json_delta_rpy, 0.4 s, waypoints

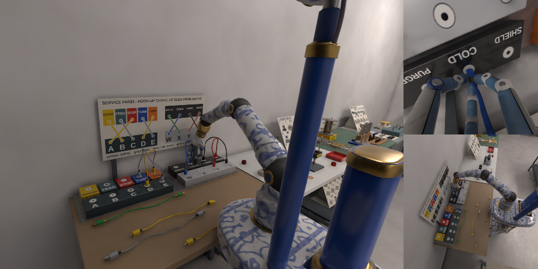R 700 -85 87, 23 19 -95, 73 61 30, 7, tips 0 -12 145, 10 9 146, -5 7 145. Base. Camera -284 596 611, 76 -58 -30, -59 -81 6

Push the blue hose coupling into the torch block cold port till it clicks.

{"arm": {"position": {"x": -1.7, "y": 0.4, "z": -16.2}, "rotation": {"roll": -0.4, "pitch": 1.1, "yaw": 0.0}, "grip": 0.00, "thumb": {"thumb_x": 0.0, "thumb_y": 3.8, "thumb_z": -2.0}, "index": {"index_x": -11.0, "index_y": -9.8, "index_z": -5.8}, "middle": {"middle_x": 8.9, "middle_y": -8.7, "middle_z": -4.8}}}
